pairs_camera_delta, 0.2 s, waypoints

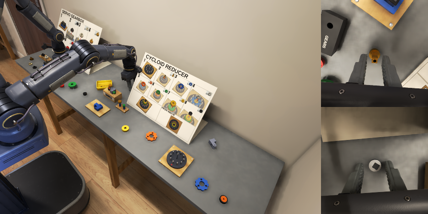R -162 -115 1228, 6 79 61, -62 51 -60, 37. L -589 -233 1275, -7 71 70, 18 -68 71, 25. Base. Camera 809, 8 -71 -70

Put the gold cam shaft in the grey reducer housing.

R: position x=+0 y=+4 z=+3 rotation rx=+0.3 ry=+0.2 rz=-0.3 grip=-1 | L: position x=+0 y=+4 z=+5 rotation rx=+0.0 ry=-0.1 rz=-0.1 grip=-2
